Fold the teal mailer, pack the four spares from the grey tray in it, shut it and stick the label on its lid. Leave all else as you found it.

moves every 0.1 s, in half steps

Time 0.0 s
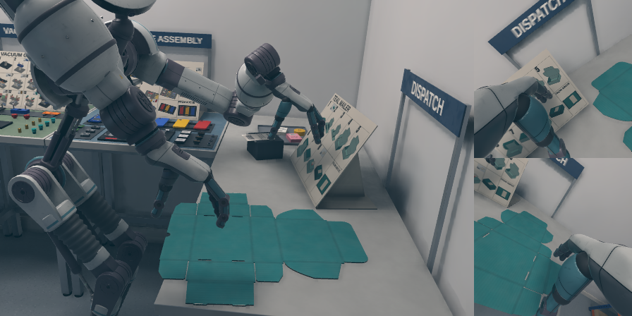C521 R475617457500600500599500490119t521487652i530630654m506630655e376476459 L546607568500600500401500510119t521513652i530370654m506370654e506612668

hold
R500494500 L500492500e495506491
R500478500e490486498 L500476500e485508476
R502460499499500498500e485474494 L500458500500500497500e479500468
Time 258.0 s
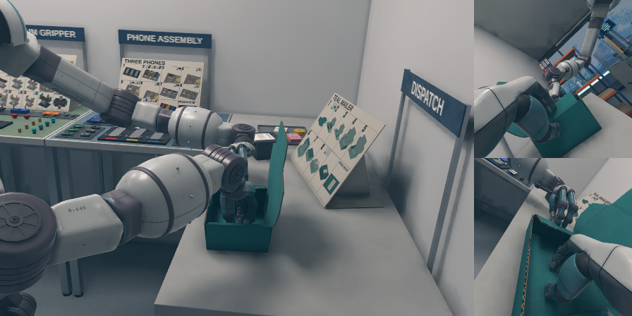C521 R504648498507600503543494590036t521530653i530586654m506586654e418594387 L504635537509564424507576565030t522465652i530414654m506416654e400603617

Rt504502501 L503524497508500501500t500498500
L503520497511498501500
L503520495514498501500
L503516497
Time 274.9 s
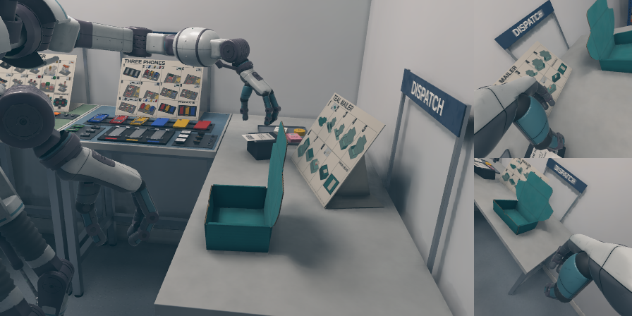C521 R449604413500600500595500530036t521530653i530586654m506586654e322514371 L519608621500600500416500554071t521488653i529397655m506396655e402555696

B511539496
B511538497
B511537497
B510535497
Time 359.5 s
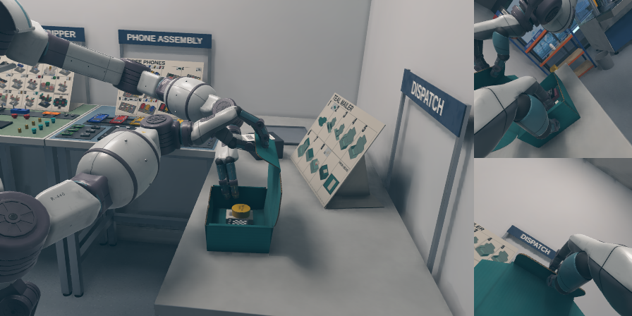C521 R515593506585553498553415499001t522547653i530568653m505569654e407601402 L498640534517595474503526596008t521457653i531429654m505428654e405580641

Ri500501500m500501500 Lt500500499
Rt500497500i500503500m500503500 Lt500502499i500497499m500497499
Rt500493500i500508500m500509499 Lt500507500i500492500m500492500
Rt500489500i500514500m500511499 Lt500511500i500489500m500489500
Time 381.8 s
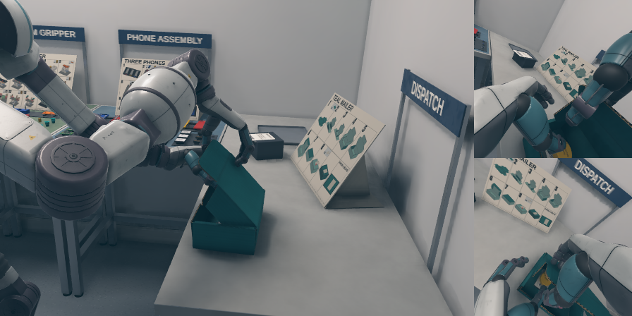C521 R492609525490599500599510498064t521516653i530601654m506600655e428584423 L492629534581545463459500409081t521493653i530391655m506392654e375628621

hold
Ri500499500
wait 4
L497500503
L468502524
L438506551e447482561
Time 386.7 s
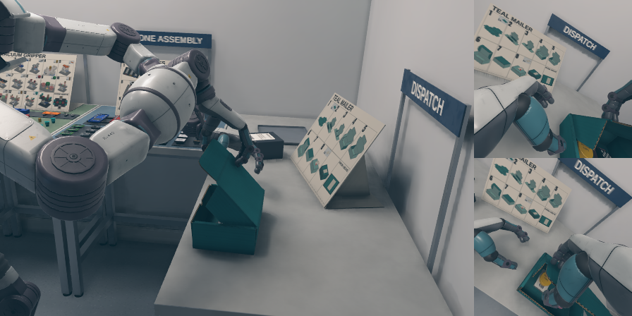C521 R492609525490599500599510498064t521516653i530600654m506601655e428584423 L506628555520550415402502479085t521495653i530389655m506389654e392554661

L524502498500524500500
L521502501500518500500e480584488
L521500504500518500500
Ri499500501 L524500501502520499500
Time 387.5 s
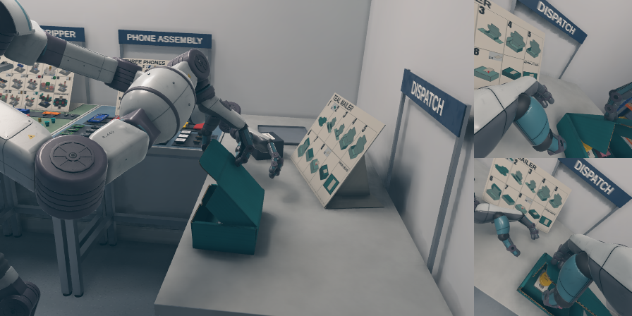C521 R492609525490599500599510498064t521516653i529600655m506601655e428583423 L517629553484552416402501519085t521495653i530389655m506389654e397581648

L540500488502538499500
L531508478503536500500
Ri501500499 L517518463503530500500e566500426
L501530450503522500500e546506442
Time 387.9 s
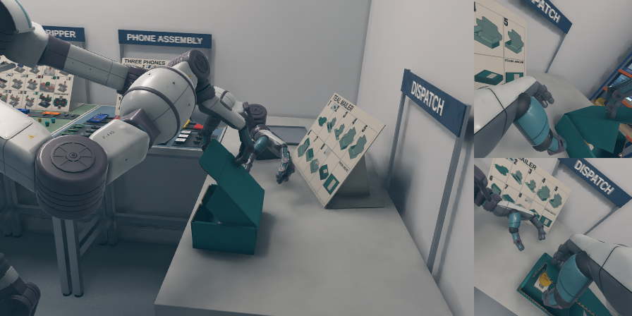C521 R492609525490599500599510498064t521516653i530600655m506601655e428583423 L523631549463552423410501544085t521495653i530389655m506389654e412584631

L483538447503512500500e517516470
L470540447e493522495
L463534455e482520507
L467524465e482514510
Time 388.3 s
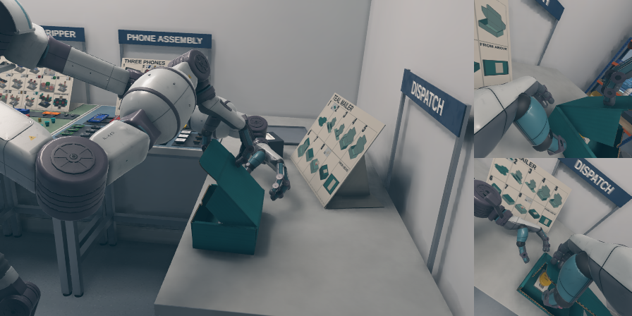C521 R492609525490599500599510498064t521516653i530600654m506601655e428583423 L517639538459553426413500548085t521495653i530389655m506389654e413588627

Ri500499501 L482514481
Ri500500501
hold
Ri499500500
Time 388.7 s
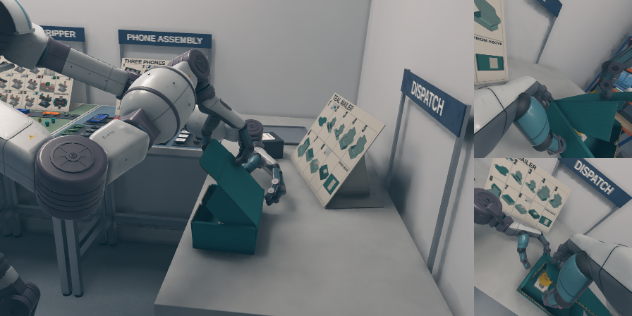C521 R492609525490599500599510498064t521516653i530601655m506601655e428583423 L515640536459553426412500548085t521495653i530389655m506389654e412589628

hold
Rt500495501
Rt498491502i500499500
Rt498491502
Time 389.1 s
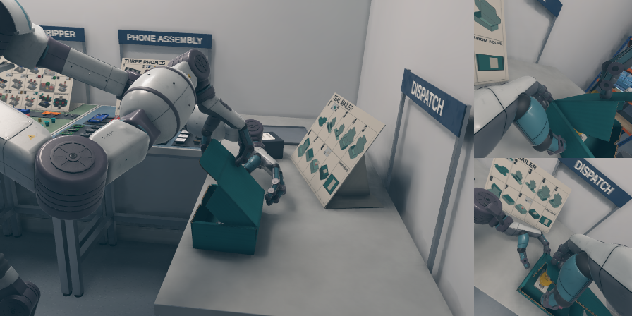C521 R492609525490599500599510498071t520509654i530601655m506601655e428583423 L515640536459553426412500548085t521495653i530389655m506389654e412589628

Rt498490501
Rt498487499
Rt497484497
Rt498484496
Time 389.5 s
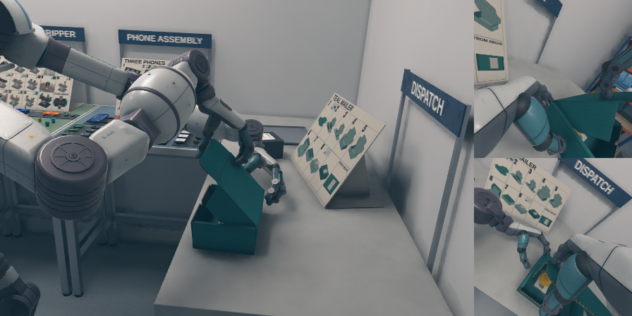C521 R492609525490599500599510498088t517492653i530601655m506601655e428583423 L515640536459553426412500548085t521495653i530389655m506389654e412589628

hold
hold
hold
R494502502499514506500
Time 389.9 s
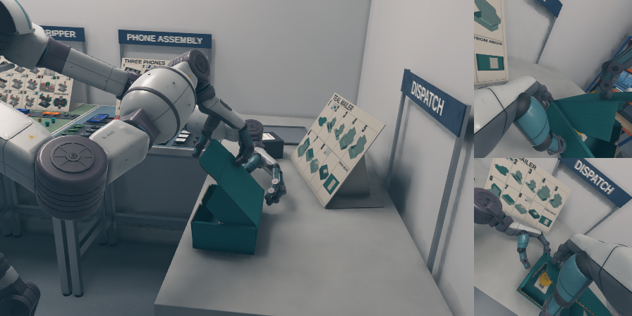C521 R492609525489599501599511497096t516484651i530601655m506601655e428583423 L515640536459553426412500548085t521495653i530389655m506389654e412589628

R488504504502524512500
R483510504501516514500
R480514498500506516500
R481516492501502517500e499504498 L500500500
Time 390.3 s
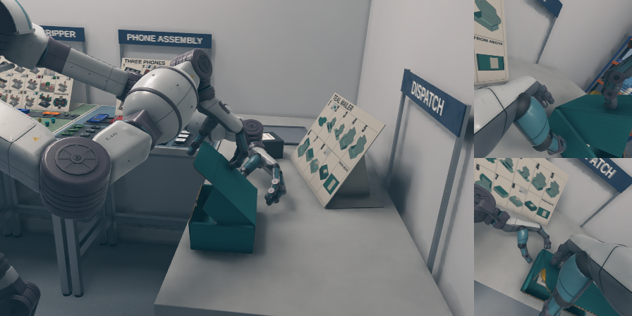C521 R488611525479598503597521487097t516483650i530600655m506602655e428585426 L515640536459553426412500548085t521495653i530389655m506389654e412589628

R481516492502500519500t500501500
R484516493501500517500
R486514496503500516500t500504501
R492512496503500516500e502498499
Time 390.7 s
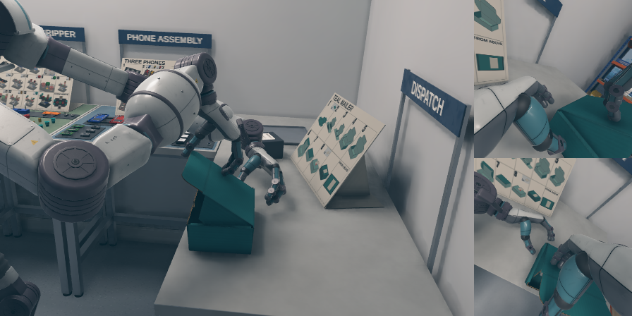C521 R484614524468595505594532487095t516485650i530600655m506602655e427587426 L515640536459553426412500548085t521495653i530389655m506389654e412589628

R495508497501500514500t500504502e505488496
R497504497500500510500e503490497
hold
Rt500502500
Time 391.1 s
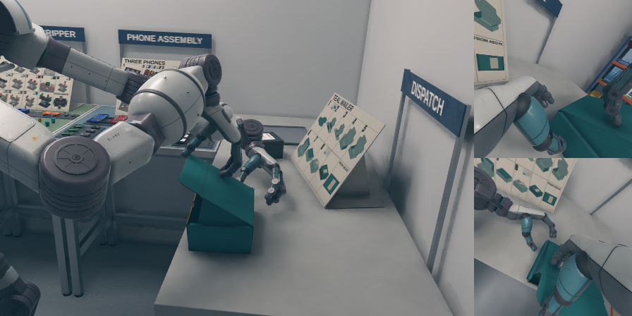C521 R484614524463593505592537488094t516486651i530600655m506602655e428585425 L515640536459553426412500548085t521495653i530389655m506389654e412589628

Rt499503501
Rt499495498m500499500
Rt498484494m500499500
Rt498479490m500501500
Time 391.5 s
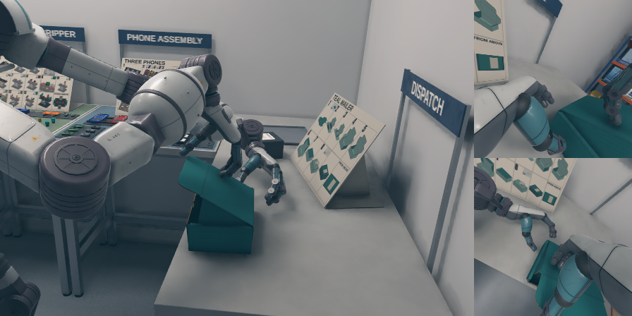C521 R484614524463593505592537488104t515476647i530600655m506601654e428585425 L515640536459553426412500548085t521495653i530389655m506389654e412589628

Rt499486493m500501500
Rt500496498
hold
hold
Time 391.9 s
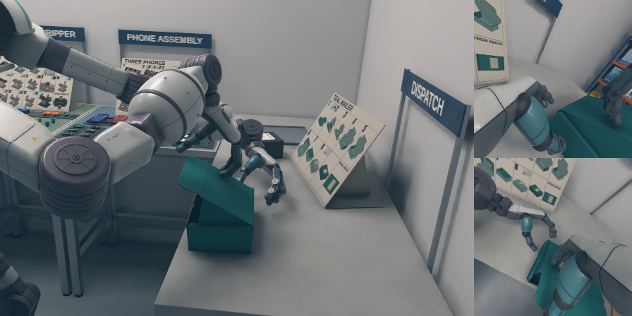C521 R484614524463593505592537488110t514470644i530600655m506602654e428585425 L515640536459553426412500548085t521495653i530389655m506389654e412589628

hold
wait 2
R497506503498498501500e504492499 L490500498500502500500
R495510504495496504500e508482501 L482500497500504500500
R496512501e506480495 L478500495500506500500
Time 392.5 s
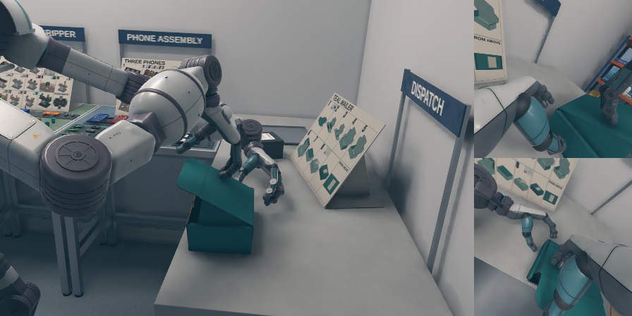C521 R483615524462593503592538488110t514470644i530600655m506602654e429583425 L513640535458553426413500549085t521495653i530389655m506389654e411589629

R496510498500496503500e504486489 L481500495500506500500
R495512497503496503500e498496488 L481502495498506501500
R496512498503496503500 L481502495498506501500
R497506500 L489498496
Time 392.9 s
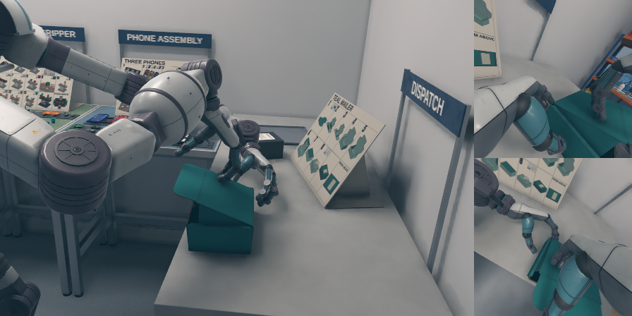C521 R482617524461592502592539491110t514470644i530600655m506602654e429581424 L509640534455553428415500553085t521495653i530389655m506389654e410589630

L494502499500502500500
hold
hold
L502500499
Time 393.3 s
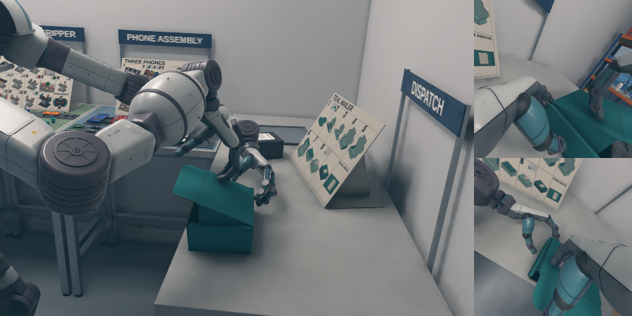C521 R482617524461592502592539491110t514470644i530600655m506602654e429581423 L508640534454553428416500554085t521495653i530389655m506389654e410589630

hold
L502500499
L502502499
hold
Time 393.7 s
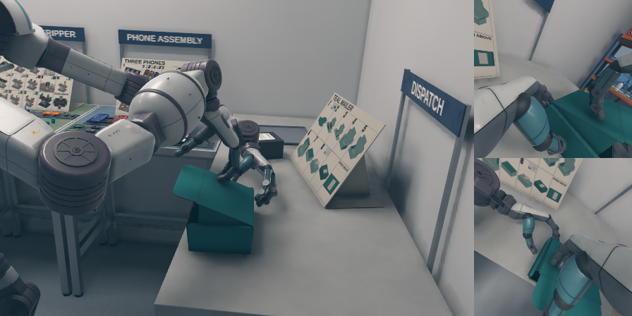C521 R482617524461592502591539491111t514470644i530600655m506602654e429581423 L508641534454553428416500554085t521495653i530389655m506389654e410589630

hold
hold
Rt501509504
Rt502520508
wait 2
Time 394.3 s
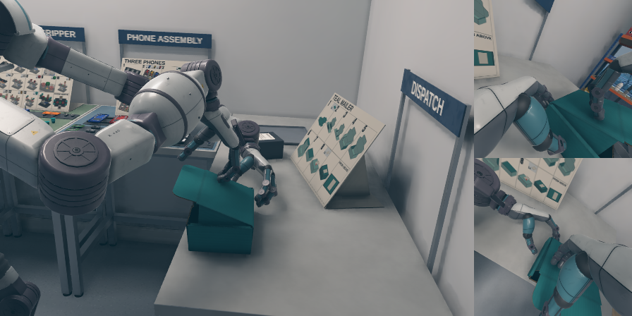C521 R482617524461592502591539491094t516486651i530600655m506602654e429582423 L508641534454553428416500554085t521495653i530389655m506389654e410589630

hold
hold
hold
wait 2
R499504506501494486500
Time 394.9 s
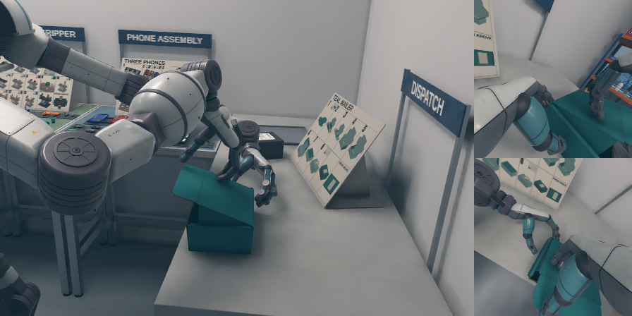C521 R482617524462592502592538491091t516490652i530600655m506602654e429582423 L508641534454553428416500554085t521495653i530389655m506389654e410589630

R500506510502490470500
R495504507500492462500
R490498503500496459500
R486496501500498462500
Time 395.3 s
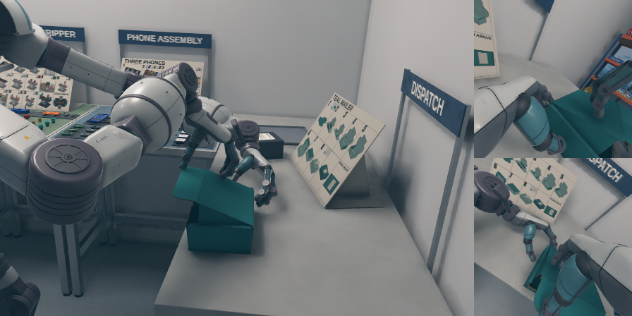C521 R482618525489599500599511496091t516490652i530600655m506602654e426583418 L508641534454553428416500554085t521495653i530389655m506389654e410589630

R487496500500500462500t500503501
R490494500500500462500t500504501e491504479
R490492500500500462500e492502481
R490492500498500463500t501504501e493504485
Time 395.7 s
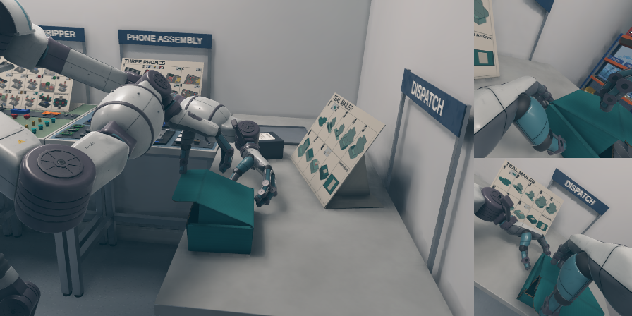C521 R481616525517599500598483496088t516492653i530600655m506602654e424584414 L508641534454553428416500554085t521495653i530389655m506389654e410590630

R490494500498500466500t501504501e492506491
R493498501499500470500e491508492
R497500500500500474500t500504501
R499504498
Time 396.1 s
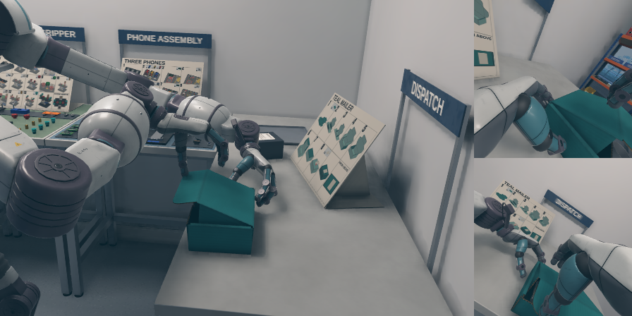C521 R480615525537593499593463497085t517495654i530600655m506602654e422586412 L508641534454553428416500554085t521495653i530389655m506389654e410589630

R500504497499502496500t500504501
Rt500503501
R503502500t500502500
R501502502500500497500t499498499
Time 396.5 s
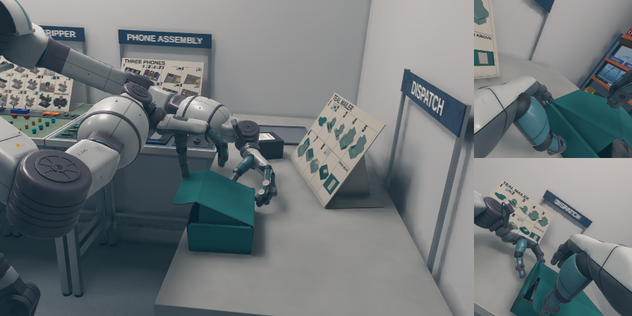C521 R480615525537593499593463496084t517496654i530600655m506602654e422586412 L508641534454553428416500554085t521495653i530389655m506389654e410589630

R498498501500502490500t498494498
R497496500498504481500t499499500
R497498500498504478500t500504501e500504503
R497500500499502480500t500504501
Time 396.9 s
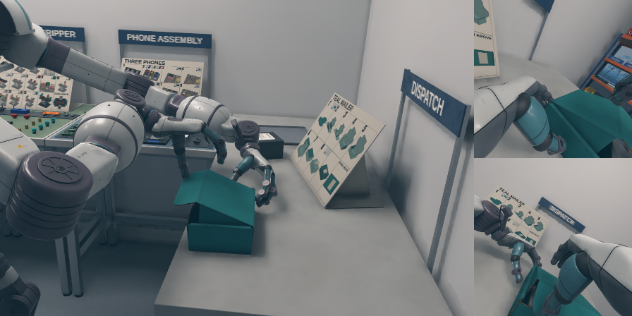C521 R480614525547588497588453495087t516493653i530600655m506602654e422587413 L508641534454553428416500554085t521495653i530389654m506389654e410589630

R502500499499500483500t500502500 Li501501500
R504500499500500484500t500503501
R509502498500500487500 Li501503500
R512504498t500504501
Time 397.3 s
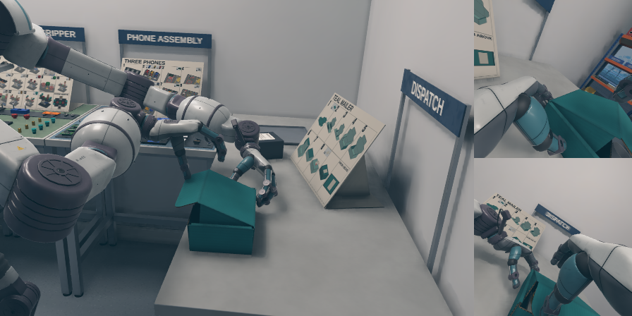C521 R481614525556583497583444495089t515492653i530600655m506602654e421588412 L508641534455553428416500554086t521495653i530387654m506389654e410589630

R510504500499500496500t499501500 Li500504500
Rt499497498 Li500504501
Rt499499499 Li500504501
Rt500504501
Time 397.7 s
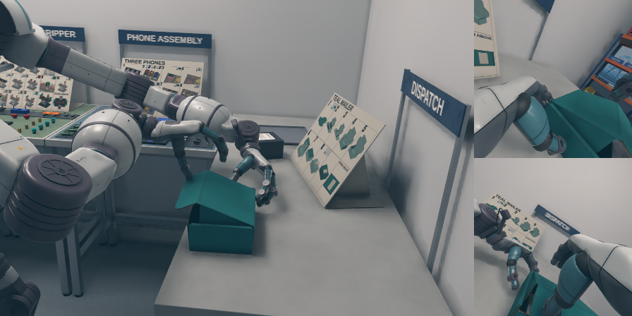C521 R482614525557582497582443495089t514491652i530600655m506602654e421588412 L508641534455553428416500554085t521495653i530389655m506389654e410589630

Rt500504501
Rt500504501
R503500500t501504501
R504498502501500494500
R505498503500498490500e504496502
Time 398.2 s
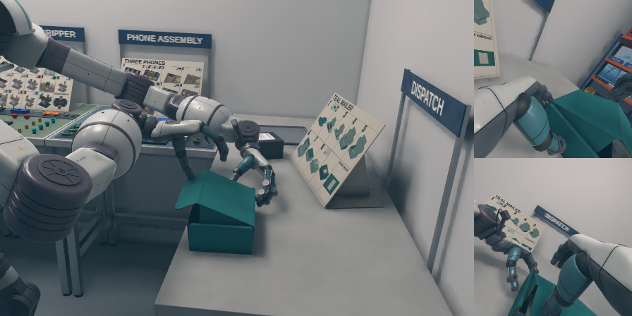C521 R482613525558581497581442495086t514494653i530600655m506602654e421588413 L508641534455553428416500554085t521495653i530389655m506389654e410589630

R507498502t501504501
R512498498498500494500 Li500504500
R517496499
R519500498500500497500t501504501
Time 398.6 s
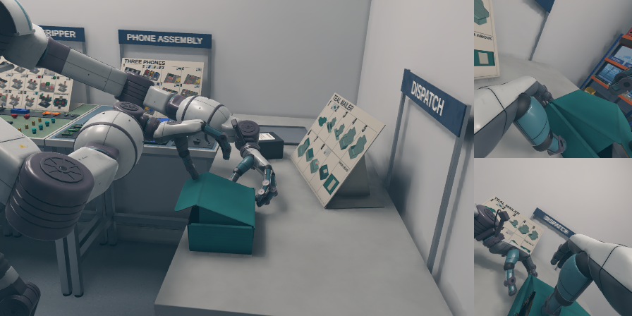C521 R485613525561579496579439496085t515496653i530600655m506602654e422587413 L508641534455553428416500554085t521495653i530390655m506389654e410589630

R519500498 Li500503500
R516500497
Rt501504501
hold
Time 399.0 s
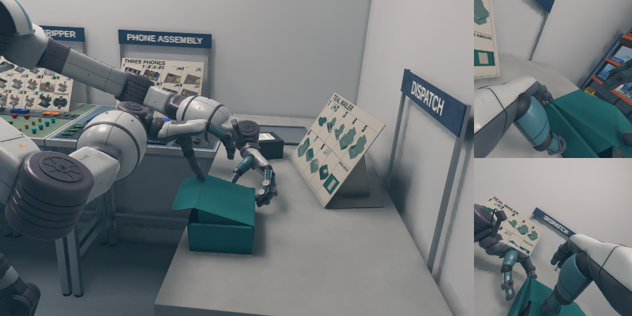C521 R487612525561579497579439496082t516499654i530600655m506602654e422587412 L508641534455553428416500554085t521495653i530390655m506389654e410589630

Rt501503501
Li501502500
Rt501500500
Rt500495499
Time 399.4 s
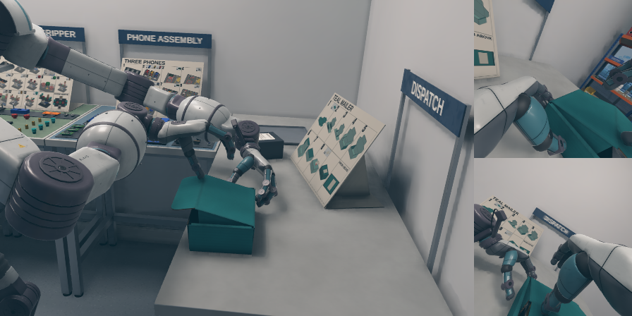C521 R487612525561579497579439496081t516500655i530600655m506602654e422587412 L508641534454553428416500554085t521495653i530390654m506389654e410589630

Rt500492498
R498494501500500497500t499492498
R494478502499500493500t499492498e506488501 Li500501500
R490462503500500490500t500494498e508484501
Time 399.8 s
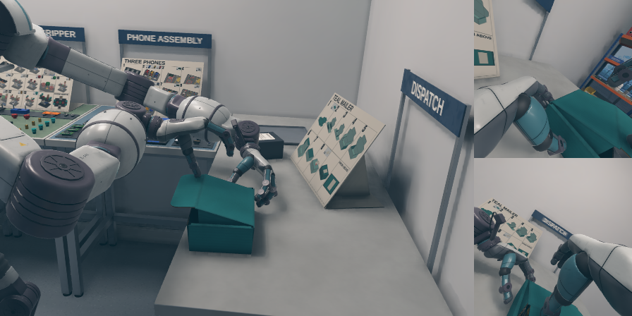C521 R487610525563578497577437496089t515491653i530600655m506602654e423586412 L508641534454553428416500554084t521495653i530391654m506389654e410589630

R488458502500500490500t500495498e507484499
R489462499500500490500t501497499e506488501 Li499499500
R490458500500500487500t501500501e507486499
R492466499500500490500t501502501
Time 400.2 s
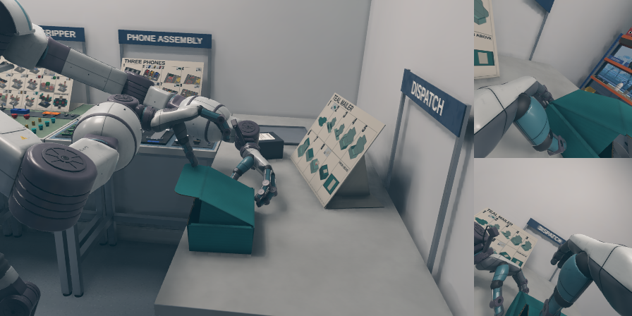C521 R485600525570571497571430496093t516487651i530600655m506602654e424583412 L508641534454553428416500554085t521495653i529390654m506389654e410589630

Rt501503501 Li500499500
hold
hold
hold
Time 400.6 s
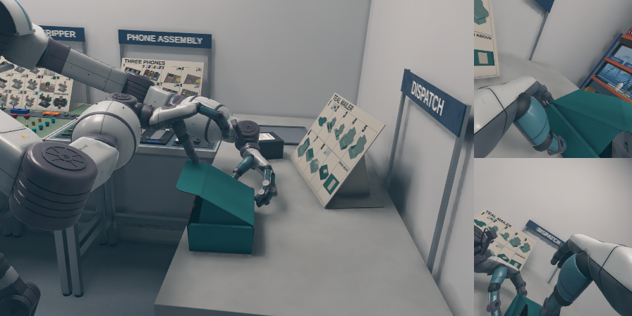C521 R484599525571571496571429496091t516490652i530600655m506602654e424582412 L508641534454553428416500554085t521495653i530390654m506389654e410589630

R478498502t505504501i500497500m500497500
R456496503t505508501i500495500m500493500
R446498503t504510501i500495500m500491500e498510504
R449502500500500497500t501510500i500495500m500495500e498508504
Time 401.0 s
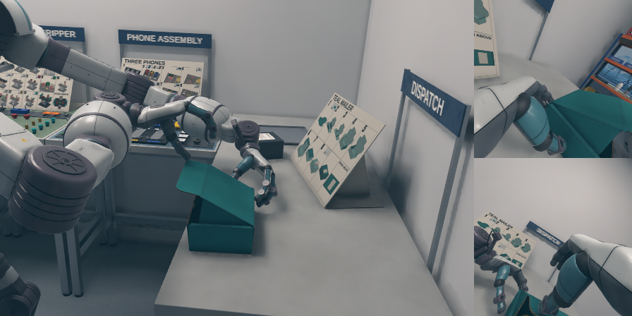C521 R475598526571570497570429496074t521500654i530595655m506594654e424584413 L508641534454553428416500554085t521495653i530390654m506389654e410589630

R452512498498500491500t500510500i500495500m500495500e494514502
R454524494498500488500t500510500e489520499
R455532493500500484500t500510500
R457536491499500483500t500511500e475544497
